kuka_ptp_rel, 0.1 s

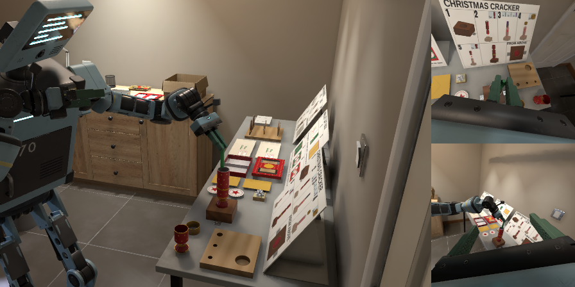R joints 79 20 -30 135 -117 65 -3, 384 22 1292, 34 94 -7, 86 -28 43, 110. L joints 58 60 -21 113 -128 75 28, 573 396 1067, 73 -4 -68, -5 -100 0, 12. Torso joints 460. Camera 1175 -595 1561, -49 78 -39, 84 54 2

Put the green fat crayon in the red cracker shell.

L: PTP_REL {A1 -0.99, A2 0.10, A3 -0.02, A4 0.22, A5 -0.50, A6 -0.78, A7 0.29}
L: GRIP(7.7)
